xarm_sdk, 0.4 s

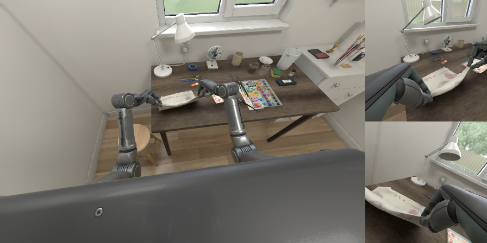R 680 -194 126, 22 25 -94, 94 20 27, 0, tips 18 43 149, 20 59 149, 8 53 75, -12 52 67, -26 50 61. L 625 66 137, -1 -52 -86, -99 11 -5, 0, tips 19 -46 149, 20 -62 150, 7 -54 75, -13 -52 66, -26 -50 60. Camera 123 -10 728, 51 -7 -86, -13 -99 0
right.set_servo_cartesian([680.0, -194.4, 125.7, 163.9, -11.3, 105.4])
right.set_gripper_position(0)
right.move_thumb(17.9, 43.0, 148.7)
right.move_index(20.1, 58.7, 148.8)
right.move_middle(7.5, 53.4, 74.7)
right.move_ring(-12.2, 51.5, 66.7)
right.move_little(-26.2, 49.6, 60.5)
left.set_servo_cartesian([625.0, 65.7, 137.2, -176.5, -30.9, -97.9])
left.set_gripper_position(0)
left.move_thumb(18.7, -45.9, 149.2)
left.move_index(19.6, -61.8, 149.7)
left.move_middle(7.4, -53.9, 74.8)
left.move_ring(-12.5, -51.8, 66.5)
left.move_little(-26.2, -50.3, 60.3)

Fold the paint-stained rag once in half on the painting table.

right.set_servo_cartesian([678.4, -197.9, 148.7, 163.8, -11.2, 105.4])
right.move_thumb(20.0, 64.6, 141.4)
right.move_index(24.1, 38.8, 140.8)
right.move_middle(7.6, 53.4, 74.8)
right.move_ring(-11.8, 52.2, 66.2)
right.move_little(-25.6, 49.6, 60.6)
left.set_servo_cartesian([622.7, 61.6, 159.9, -176.5, -30.8, -97.8])
left.move_thumb(20.1, -69.3, 140.4)
left.move_index(24.0, -39.8, 140.4)
left.move_middle(7.4, -53.9, 74.4)
left.move_ring(-12.8, -51.9, 66.3)
left.move_little(-26.0, -50.2, 60.1)
